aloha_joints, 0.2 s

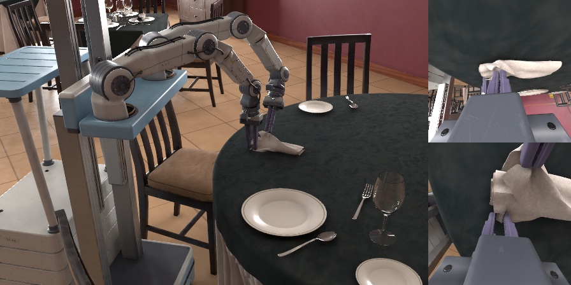R joints -52 75 64 -2 40 -23, 619 243 13, 3 -1 -100, 97 -23 3, 17. L joints 37 76 72 31 68 23, 668 335 46, -8 -67 -74, 99 -14 2, 2. Torso joints 766. Camera 914 -1396 839, -24 87 -44, 97 25 -4
[0.654, 1.323, 1.249, 0.543, 1.194, 0.401, 0.02, -0.913, 1.316, 1.118, -0.040, 0.697, -0.398, 0.21, 0.766]

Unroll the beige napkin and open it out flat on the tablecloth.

[0.653, 1.323, 1.248, 0.543, 1.195, 0.402, 0.04, -0.902, 1.327, 1.104, -0.040, 0.700, -0.410, 0.11, 0.766]
